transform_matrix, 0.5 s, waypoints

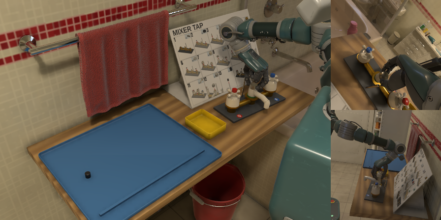R 388 -551 93, 0 0 -100, -100 -7 0, 21, tips 15 29 124, 24 64 125, 6 65 126, -10 43 56, -22 42 51. Base. Camera 49 486 698, 48 -67 -57, -81 -58 1
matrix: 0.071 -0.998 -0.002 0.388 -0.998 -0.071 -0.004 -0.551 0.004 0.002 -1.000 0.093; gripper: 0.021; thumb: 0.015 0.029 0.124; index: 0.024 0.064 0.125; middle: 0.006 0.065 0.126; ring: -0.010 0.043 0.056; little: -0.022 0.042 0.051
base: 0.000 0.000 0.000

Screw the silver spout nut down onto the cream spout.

matrix: 0.071 -0.997 -0.001 0.389 -0.997 -0.071 -0.005 -0.550 0.005 0.001 -1.000 0.094; gripper: 0.035; thumb: 0.015 0.023 0.124; index: 0.024 0.072 0.125; middle: 0.006 0.072 0.125; ring: -0.010 0.042 0.060; little: -0.022 0.041 0.055
